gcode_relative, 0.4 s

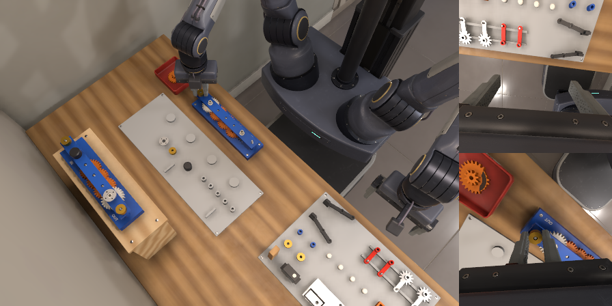R 384 -242 71, 0 0 -100, -67 75 0, 21. L 342 355 170, 0 0 -100, 0 -100 0, 110. Base. Camera 723 279 990, -26 -32 -91, -71 70 -4

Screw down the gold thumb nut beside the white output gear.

T1 G91 G1 X0.3 Y0.0 Z-0.3 A0.0 B-0.2 C0.1 S35.7
